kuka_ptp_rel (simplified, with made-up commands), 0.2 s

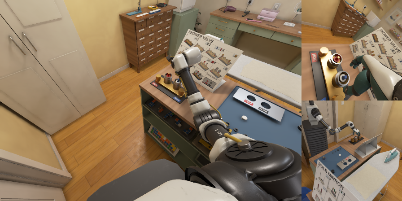R joints 31 29 86 11 -84 25, 554 -472 136, 0 0 -100, 86 -51 0, 66, tips 15 6 124, 24 86 125, 7 87 125, -10 41 62, -21 39 57. Torso joints 405. Base. Head -25 50. Camera 66 -38 643, 57 -27 -77, -42 -91 0

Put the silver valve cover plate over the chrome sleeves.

PTP_REL {A1 0.65, A2 0.19, A3 0.29, A4 0.19, A5 -0.90, A6 -0.15}
GRIP(65.0)
SET_ring({ring_x 0.1, ring_y 0.1, ring_z 0.8})
SET_little({little_x 0.5, little_y 0.3, little_z 1.3})
